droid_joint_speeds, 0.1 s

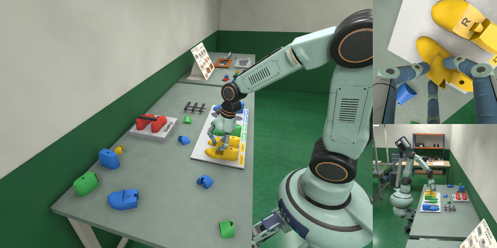R joints 54 -2 127 19 41 149, 228 -288 81, 12 -9 -99, -81 57 -15, 32, tips 0 -18 143, 25 10 146, -25 10 146. Torso joints 120. Base. Camera 560 293 598, -25 -81 -54, -95 31 -1

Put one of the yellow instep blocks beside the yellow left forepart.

[-0.01, 0.03, 0.04, 0.02, -0.07, -0.02, 0.88, 0.000, 0.000, 0.000, 0.000, 0.000, 0.000, 0.000, 0.000, 0.000, 0.000, 0.000, 0.000, 0.00]
